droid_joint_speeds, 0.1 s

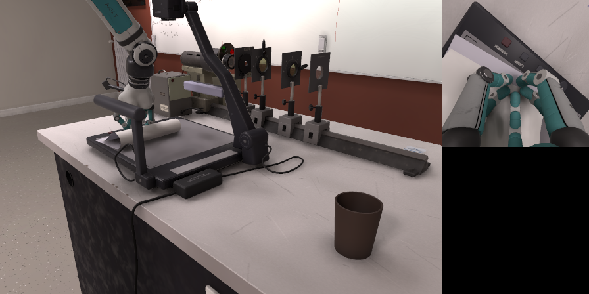R joints 33 56 85 32 40 3, 624 -264 56, 23 25 -94, 51 -86 -11, 20, tips 0 -20 144, 15 -5 143, 9 13 143, -10 14 143, -16 -5 142. Torso joints 871. Camera -420 -603 379, 94 6 -35, 6 -100 -2

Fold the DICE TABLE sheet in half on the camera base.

[0.07, -0.01, 0.03, 0.02, -0.01, -0.03, 0.84, 0.000, 0.010, -0.005, -0.011, 0.001, -0.002, -0.004, -0.011, -0.002, 0.004, -0.010, -0.002, 0.010, 0.003, -0.002, 0.000]
